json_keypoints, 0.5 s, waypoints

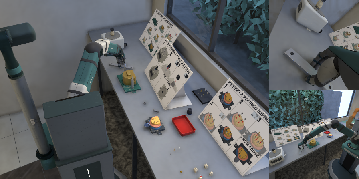R 624 -428 817, 0 -1 -100, 79 -61 1, 29, tips 15 25 124, 21 69 125, 4 69 125. Base. Camera -887 25 1940, 71 -26 -66, -35 -94 0
{"arm": {"points": [624.0, -426.3, 936.7, 604.3, -412.9, 816.5, 643.4, -442.9, 816.9], "thumb": [15.4, 24.8, 124.5], "index": [21.2, 69.3, 125.0], "middle": [4.3, 69.1, 125.1]}, "base": [0.0, 0.0, 0.000]}

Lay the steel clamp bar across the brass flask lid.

{"arm": {"points": [623.4, -428.2, 937.3, 607.7, -415.8, 817.2, 639.6, -441.1, 817.4], "thumb": [15.4, 29.9, 124.5], "index": [21.2, 65.3, 125.0], "middle": [4.3, 64.1, 125.1]}}
